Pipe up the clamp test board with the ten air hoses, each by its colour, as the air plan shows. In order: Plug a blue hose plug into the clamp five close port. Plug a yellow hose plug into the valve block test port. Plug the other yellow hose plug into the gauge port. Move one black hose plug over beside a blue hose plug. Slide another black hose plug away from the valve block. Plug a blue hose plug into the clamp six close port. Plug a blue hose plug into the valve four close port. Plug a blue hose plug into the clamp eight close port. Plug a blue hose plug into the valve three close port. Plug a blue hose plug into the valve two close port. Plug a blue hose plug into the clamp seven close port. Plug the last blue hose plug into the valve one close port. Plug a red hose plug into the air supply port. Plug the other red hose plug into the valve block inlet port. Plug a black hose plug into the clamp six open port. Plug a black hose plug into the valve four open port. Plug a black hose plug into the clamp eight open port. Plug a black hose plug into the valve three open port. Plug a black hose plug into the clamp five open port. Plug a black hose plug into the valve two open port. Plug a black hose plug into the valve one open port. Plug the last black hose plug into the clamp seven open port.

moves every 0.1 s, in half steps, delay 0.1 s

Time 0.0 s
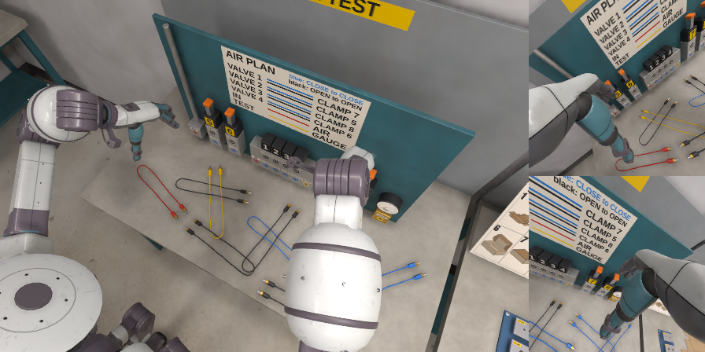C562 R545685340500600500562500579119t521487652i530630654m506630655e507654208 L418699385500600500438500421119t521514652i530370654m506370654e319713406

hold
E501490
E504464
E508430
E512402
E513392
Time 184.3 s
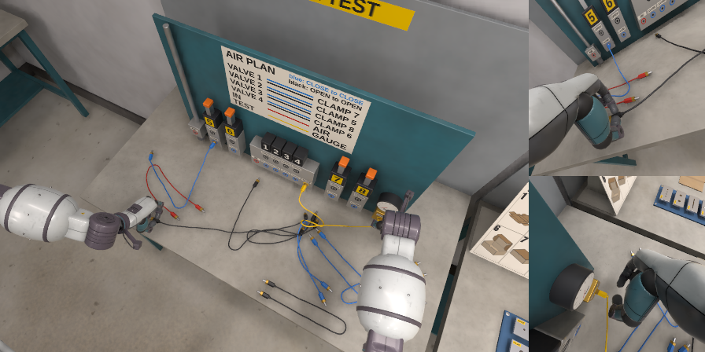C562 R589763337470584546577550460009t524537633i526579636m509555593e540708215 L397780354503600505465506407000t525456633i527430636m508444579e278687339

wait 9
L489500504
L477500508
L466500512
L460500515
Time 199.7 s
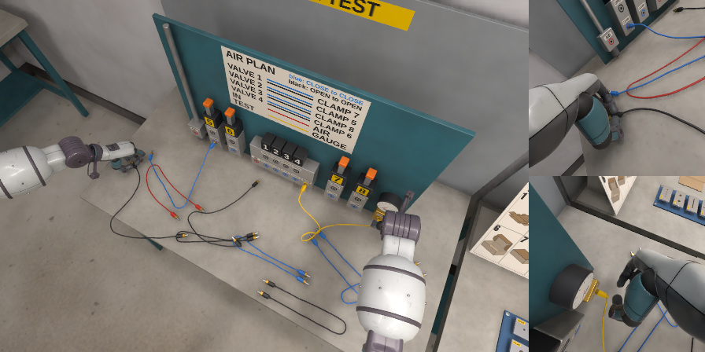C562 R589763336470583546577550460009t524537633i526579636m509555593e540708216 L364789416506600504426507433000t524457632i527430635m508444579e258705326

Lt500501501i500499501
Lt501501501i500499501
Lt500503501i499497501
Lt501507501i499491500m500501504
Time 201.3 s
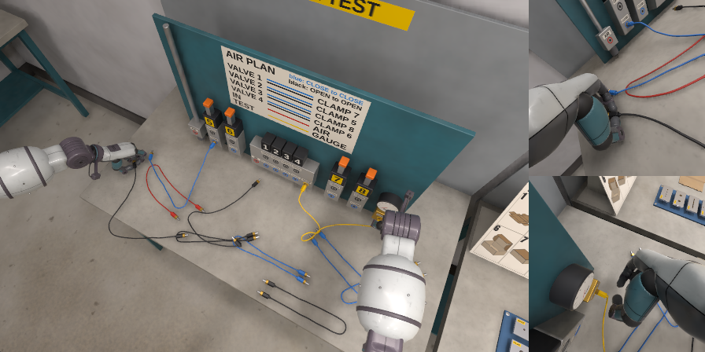C562 R589763337470584546577550460009t524537633i526579636m509555593e540708216 L364790416505600504426506433003t524459631i527425633m508446584e259704327

L501478497t500500502i500501501m500499498
L502456499t500501501i500498501m500500501
L500446500t500503501i499496501m500500508
L501460502
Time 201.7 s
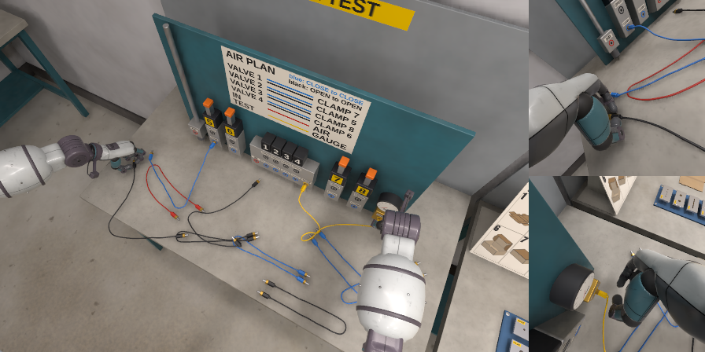C562 R589763337469584546577550460009t524537633i526579636m509555593e540708216 L365784416505600504426506433005t525460633i527424635m508445583e257702326

L500486500m500500508
hold
hold
L504488495499492498500
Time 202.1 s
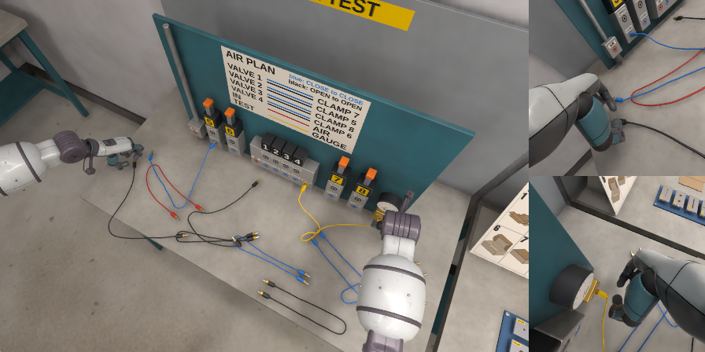C562 R589763337470584546577550460009t524537633i526579636m509555593e540708216 L365781416505600504426506433009t524463633i526421635m508446592e257702325

L510474490496484497500
L521462484495476496500
L529458482495470496500
L535456481497468495500
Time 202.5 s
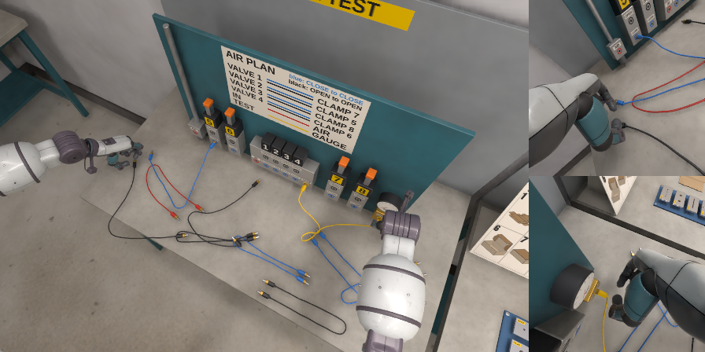C562 R589763337470584546577550460009t524537633i526579636m509555593e540708216 L367775413507600502435506424009t524463633i526421635m508446593e257701325

L537458480497466495500e509488509
L541464479494466494500
L545468477494466494500
L548476476495468496500
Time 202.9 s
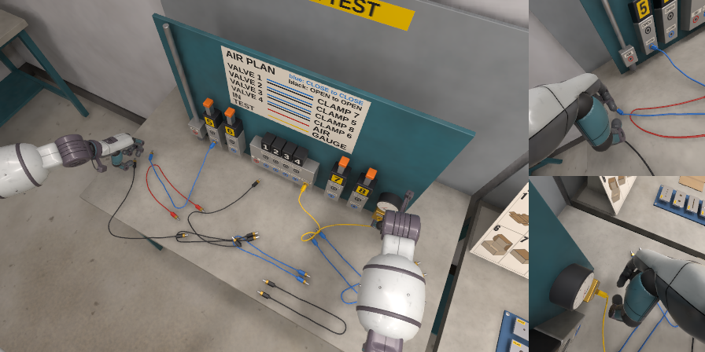C562 R589763337470584546577550460009t524537633i526579636m509555593e540708216 L375767409511599501455506411009t524463633i526421635m508446593e259699327

L548480476497468495500
L550488475497468495500
L552496474497466495500e542500530
L560498471497466495500
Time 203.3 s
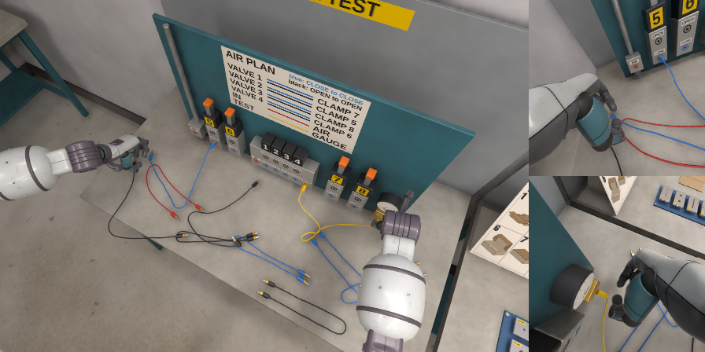C562 R589763337470584546577550460009t524537633i526579636m509555593e540708216 L385763404515599501477505403009t524463633i526421635m508446593e266700332

L566498470500468496500
L576498467501468497500
L577498466501466497500e582506544
L582500466501468497500
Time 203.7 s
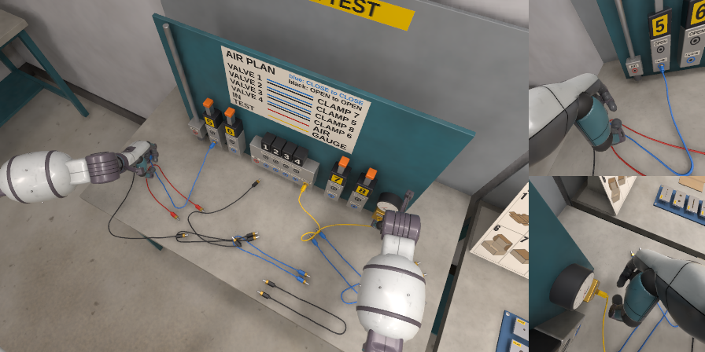C562 R589763337470584546577550460009t524537633i526579636m509555593e540708216 L399763398518598505501505400009t524463633i526421635m508446593e279701340

L583502468501468497500
L586506470499470498500e605512540
L589504471499470498500
L587500472501470497500
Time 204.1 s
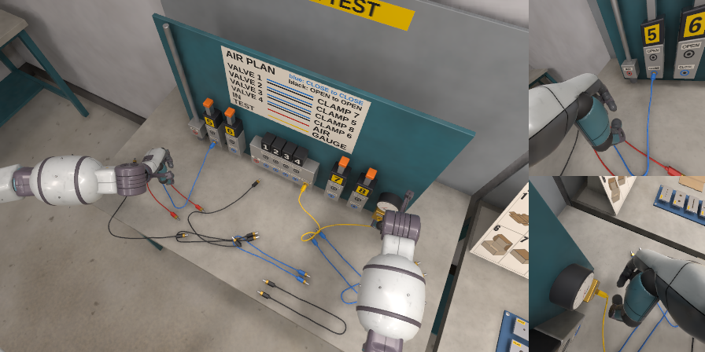C562 R589763337470584546577550460009t524537633i526579636m509555593e540708216 L416763392519598509524504403009t524463633i526421635m508446593e300704348

L587498472501470497500e615510526
L588498477501470497500
L589500478501470497500e620508514
L589504483500468496500
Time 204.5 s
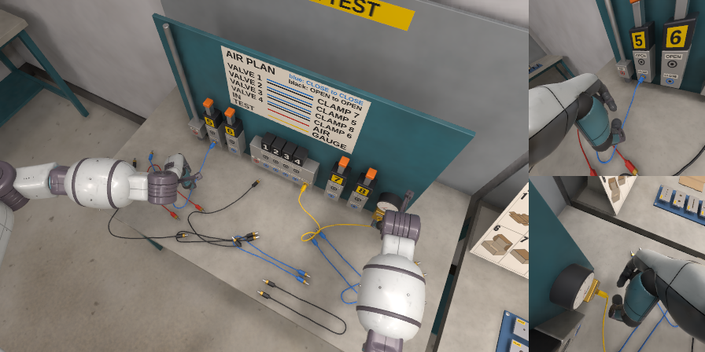C562 R589763337470584546577550460009t524537633i526579636m509555593e540708216 L434763387520597514544504410009t524463633i526421635m508446593e323706352

L589502487500468496500
L588504490501470497500e622514497
L588508494503472498500
L588518502503474498500
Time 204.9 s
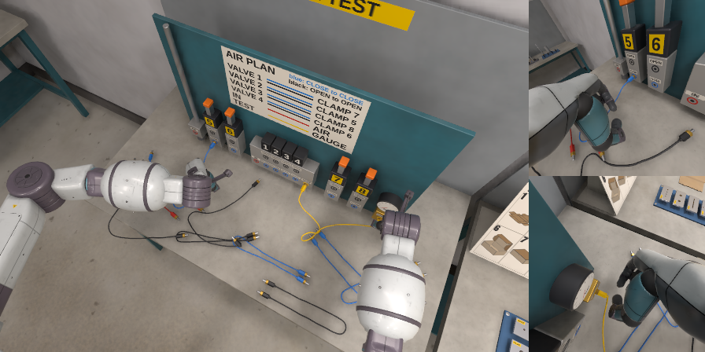C562 R589763337470584546577550460009t524537633i526579636m509555593e540708216 L451763385519597518563502422009t524463633i526421635m508446593e347709351

L584536504503476496500e608522477
L578548505503480496500
L572550506505482497500
L561550507503482498500
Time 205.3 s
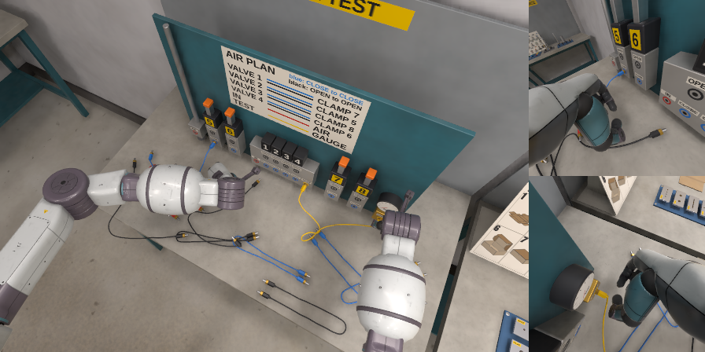C562 R589763337470584546577550460009t524537633i526579636m509555593e540708216 L468771386518596522575502433009t524463633i526421635m508446593e368715346

L553542509503484498500
L539532508503490496500
L527522508503494496500
L513508507503496498500
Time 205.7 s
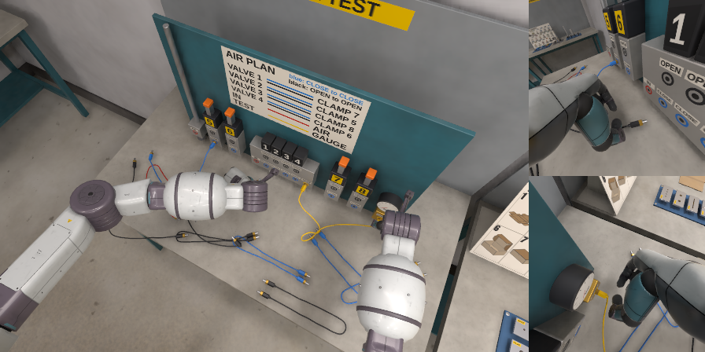C562 R589763337470584546577550460009t524537633i526579636m509555593e540708216 L478779387516595525581501441009t524463633i526421635m508446593e380719341

hold
L500500500
hold
L501502502
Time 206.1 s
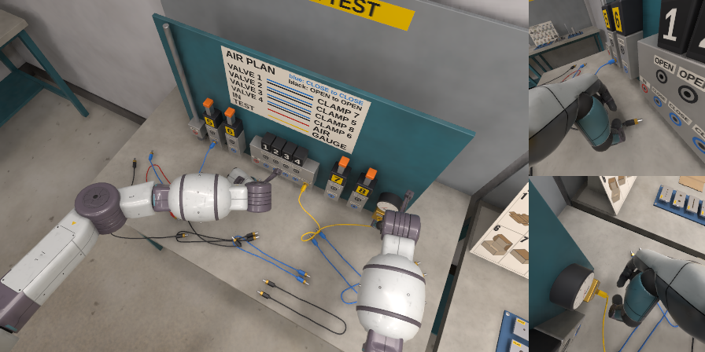C562 R589763337470584546577550460009t524537633i526579636m509555593e540708216 L479779388516595526582502442009t524463633i526421635m508446593e381719340

L509512509e510496497
L519522517
L525530520500502500500
L523530517503502501500
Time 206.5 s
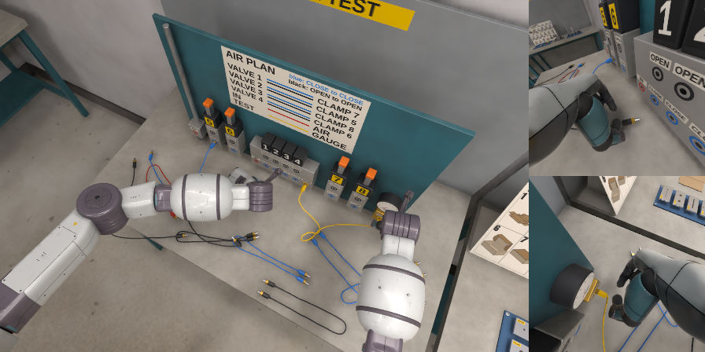C562 R589763337470584546577550460009t524537633i526579636m509555593e540708216 L482782390516595526582502442009t524463633i526421635m508446593e385719338

L515530510
L505526504
L500522500
L501516497
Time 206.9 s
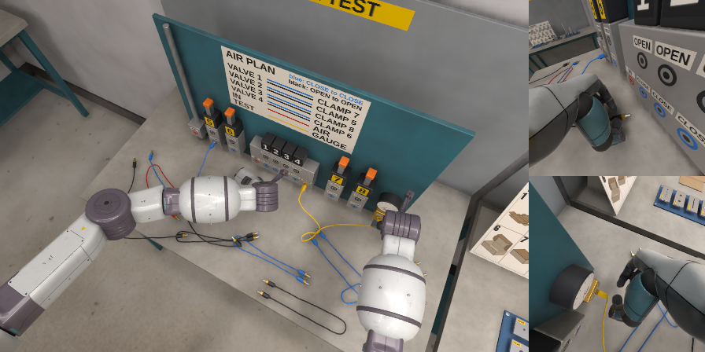C562 R589763337470584546577550460009t524537633i526579636m509555593e540708216 L484788392516595527581503442009t524463633i526421635m508446593e388722336

L502508499
hold
hold
Lt499496500i500503500
Lt500495500i501505500
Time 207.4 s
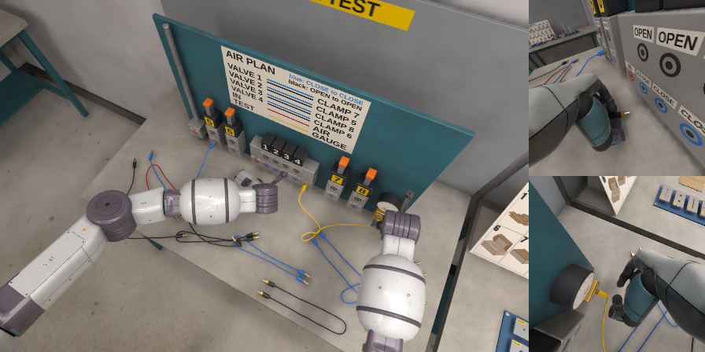C562 R589763337470584546577550460009t524537633i526579636m509555593e540708216 L484789392516595527581503442009t525462633i526421635m508446593e388723336

hold
Lt500497501i501505500
Li500505500
Lt500503501i499500500
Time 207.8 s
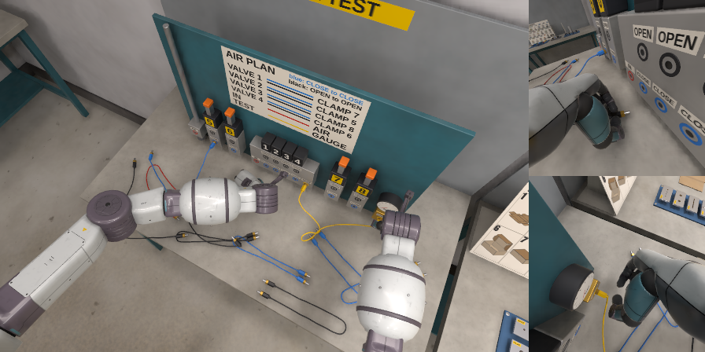C562 R589763337470584546577550460009t524537633i526579636m509555593e540708216 L484789392516595527581503442001t525457633i527426636m508446593e388723336

Lt500501499i500501499m500500499
Lt500499498i501502498m500501496
hold
Lt500497499i501503499m500500496
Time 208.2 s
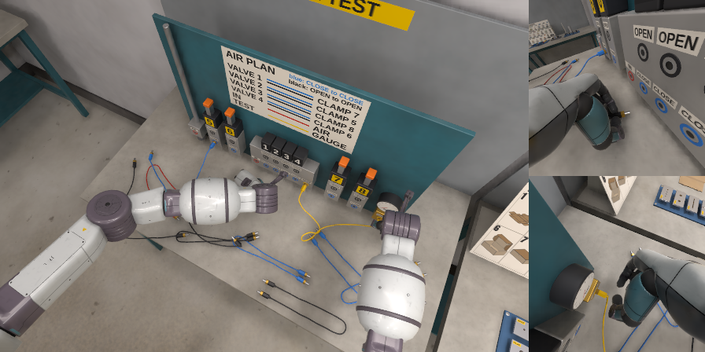C562 R589763337470584546577550460009t524537633i526579636m509555593e540708216 L484789392516595527581503442001t525458632i527427635m509446590e388723336

Li500503499m500500496
Lt500498500m500500496
Lm500500496
Lm500500496
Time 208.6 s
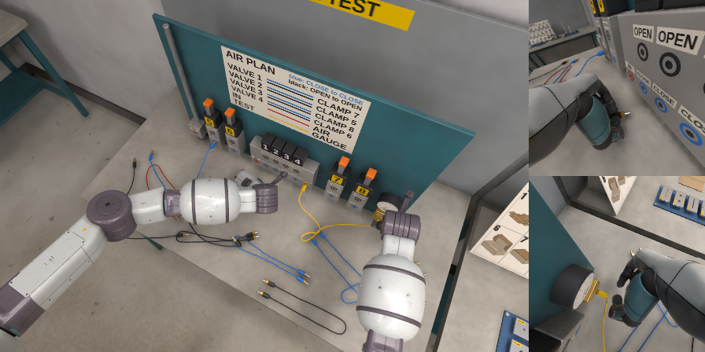C562 R589763337470584546577550460009t524537633i526579636m509555593e540708216 L484789392516595527581503442000t524458632i527428635m509446585e388723336

L500494500t500497499
L500486500m500499498
L501480502t500498500i500502500
L500480500t500499500i500501500m500499501
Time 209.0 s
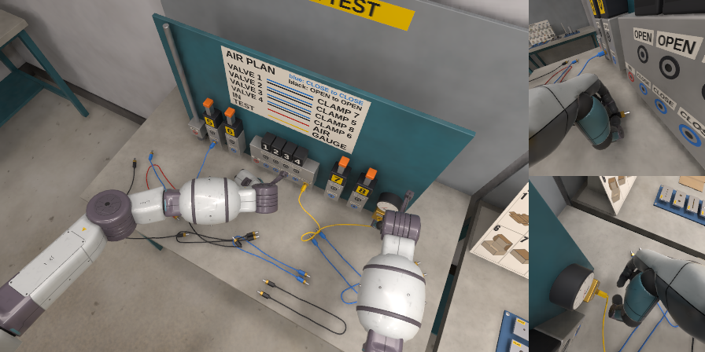C562 R589763337469584546577550460009t524537633i526579636m509555593e540708216 L484788392516595527581503442000t524457632i527429635m509446582e388722336

L500480500m500500502
L500480500t500498500i500502500m500500503e500484504
L501480502
L501480502
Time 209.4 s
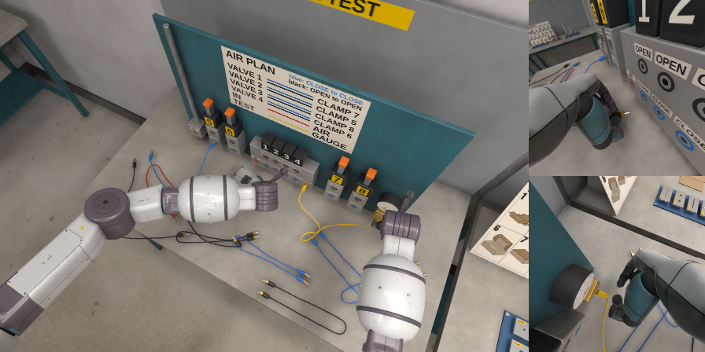C562 R589763337470584546577550460009t524537633i526579636m509555593e540708216 L484783392516595527581503442000t524457633i527429635m509445584e388719337

L501484502i500503499m500500501
Lt501498499
hold
hold
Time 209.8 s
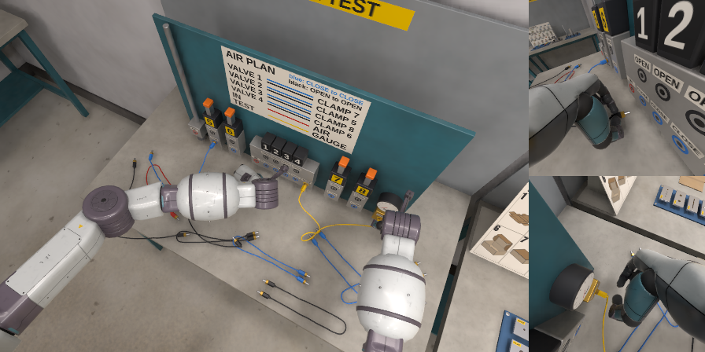C562 R589763337470584546577550460009t524537633i526579636m509555593e540708216 L485781392516595527581503442000t525457633i527429636m509445585e388718337

hold
hold
L491494484500504500500
L483486466500510500500t500497499
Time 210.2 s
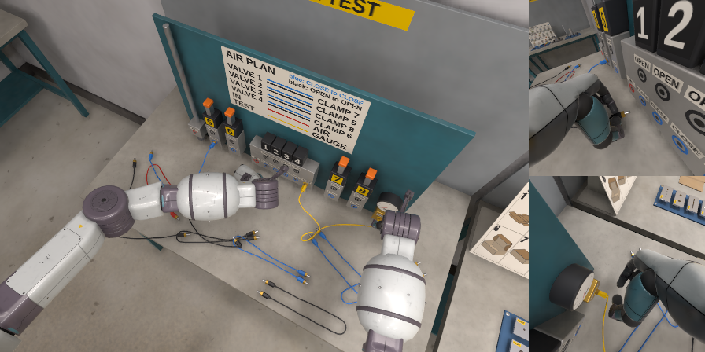C562 R589763337470584546577550460009t524537633i526579636m509555593e540708216 L485781392516595527581503442000t525457633i527429636m509445585e386718338

L476476449500516500500e447490527
L475470438498518501500i501503498m500500499
L472468429498520501500t500496498i501504498m500500498
L473472426498522501500m500500497e446490523
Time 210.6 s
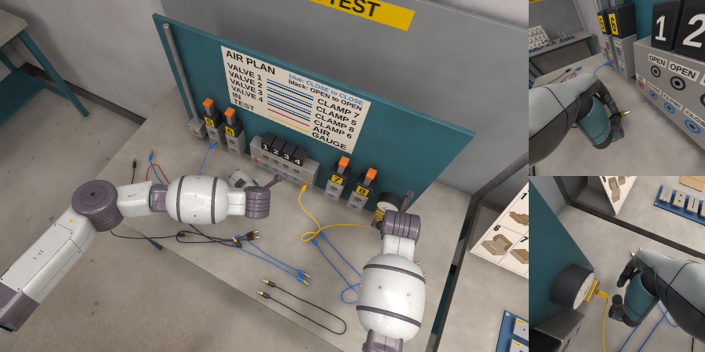C562 R589763337469584546577550460009t524537633i526579636m509555593e540708216 L480776381519595526574503433000t525457633i527429636m509445585e376717343

L474480428498522501500t500495498i500505498m500500496
L476488428498522501500i501505497
L481496428498524501500t500494498i501506497m500499497e463496511
L485500428498528501500
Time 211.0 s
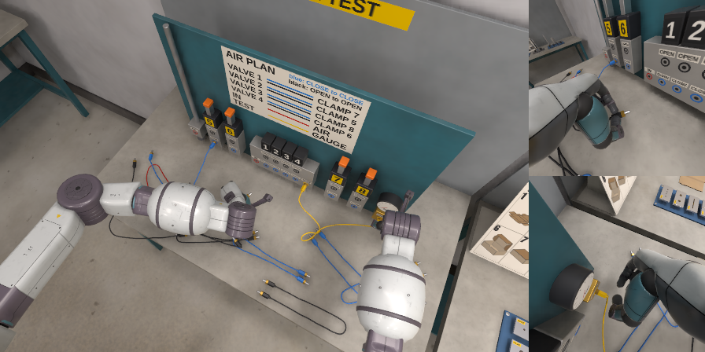C562 R589763337469584546577550460009t524537633i526579636m509555593e540708216 L475772366523595523563503422000t525456633i527429636m509445580e366716347

L491500425498528501500
L494502423498528501500e480500504
L498502421498528501500
L500504422498528501500e490498503
